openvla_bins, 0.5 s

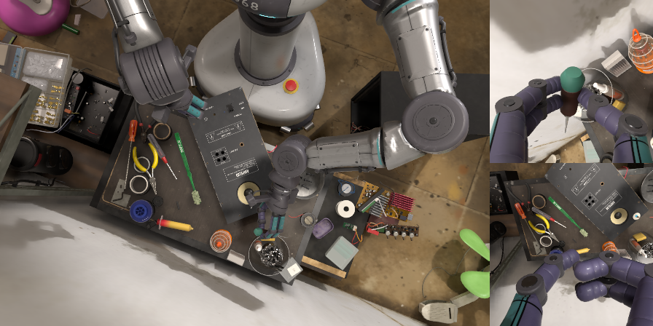R -100 -89 620, 0 8 100, 93 36 -3, 0, tips 0 0 96, 8 7 72, -8 7 72. L 37 129 764, -27 83 49, -42 -56 71, 8, tips 0 9 96, 8 -10 97, -8 -10 97. Camera 989, 0 -8 -100

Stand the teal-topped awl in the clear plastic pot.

128 128 128 128 128 128 0 128 128 128 128 128 128 128 128 128 127 150 125 126 67 94 0 128 128 128 128 128 128 128 128 128
